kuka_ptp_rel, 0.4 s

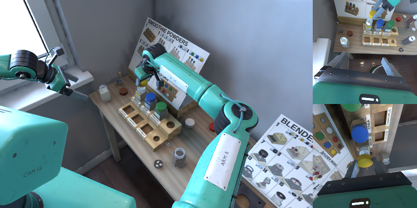R joints 88 12 -85 76 -94 70 3, 694 79 994, 20 35 -92, -87 49 0, 47. L joints 130 76 -122 136 -94 53 -155, 490 261 1066, 50 -37 -79, -60 -80 0, 110. Torso joints 614. Base. Camera 65 -219 1624, 62 22 -75, 36 -93 2

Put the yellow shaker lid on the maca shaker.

R: PTP_REL {A1 -1.59, A2 -1.53, A3 -0.85, A4 -2.05, A5 -1.12, A6 -1.62, A7 -0.53}
R: GRIP(43.9)
